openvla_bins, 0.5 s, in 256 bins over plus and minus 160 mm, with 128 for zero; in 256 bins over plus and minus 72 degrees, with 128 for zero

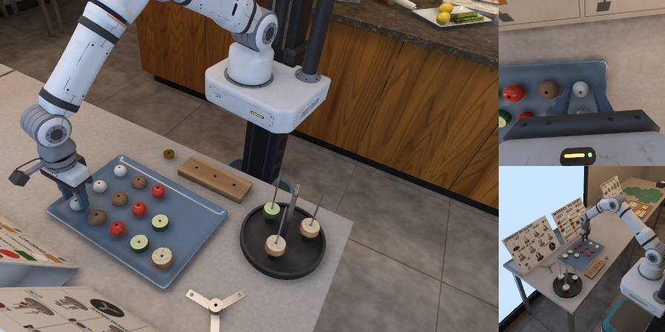R -418 79 827, -10 71 70, -87 -40 28, 44. Base. Camera 708, 10 -71 -70

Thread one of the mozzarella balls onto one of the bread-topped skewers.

128 134 133 128 128 128 101 128 128 128
